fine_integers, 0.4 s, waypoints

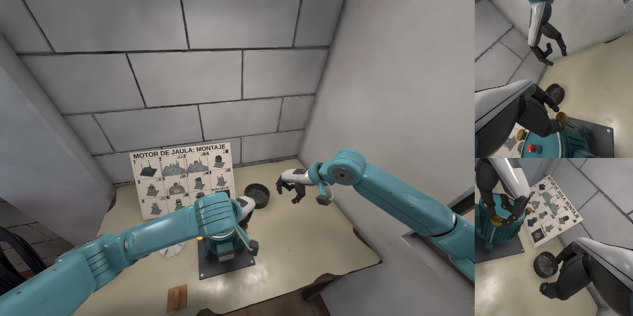R 468 -188 987, 0 1 -100, 75 66 0, 23, tips 15 20 124, 15 74 126, 6 43 74. L 386 -34 966, 1 0 -100, -86 51 -1, 8, tips 12 -31 124, 18 -64 125, 7 -44 73. Base. Camera 134 -3 1432, 77 -3 -63, -4 -100 0
46839,-18848,98704,-12954,-28573,-78,2317,1486,2022,12405,1548,7354,12563,589,4324,7401,38580,-3407,96557,-15504,27256,-129,841,1214,-3065,12429,1786,-6380,12539,666,-4432,7263,0,0,0

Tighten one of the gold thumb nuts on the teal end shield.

46872,-18874,98658,-12983,-28597,69,2289,1499,1997,12407,1534,7335,12558,583,4327,7415,38608,-3420,96484,-15494,27366,14,1726,1469,-2293,12440,1504,-7027,12538,666,-4426,7340,-7,16,-8
